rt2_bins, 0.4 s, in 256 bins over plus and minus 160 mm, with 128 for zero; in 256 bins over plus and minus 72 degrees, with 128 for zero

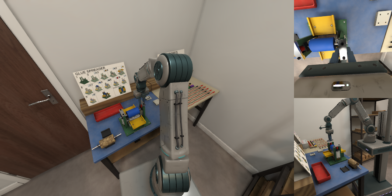R 550 -29 1000, 0 -1 -100, 21 -98 1, 24. Base. Camera 3 123 1543, 71 -25 -66, -33 -94 0

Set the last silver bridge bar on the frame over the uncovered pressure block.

0 128 128 125 128 128 128 254 128 128 128
